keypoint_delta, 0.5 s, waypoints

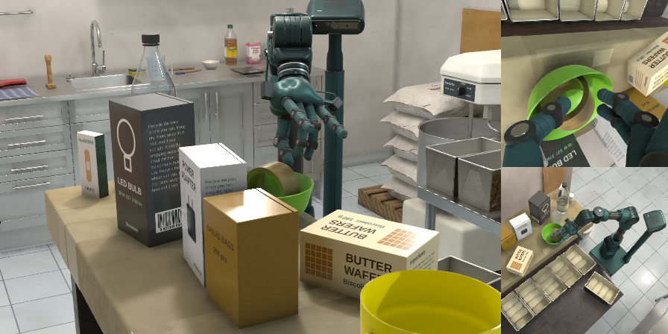R 78 370 1304, 0 81 -59, 48 -51 -71, 31, tips 0 -26 144, 35 102 129, 12 23 147, -12 23 147, -35 101 130. Camera 1697, 0 29 96, 100 2 0

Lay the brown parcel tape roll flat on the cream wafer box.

R491529465503498496499503503t500502500i500500500m500499500r500498500l500502498
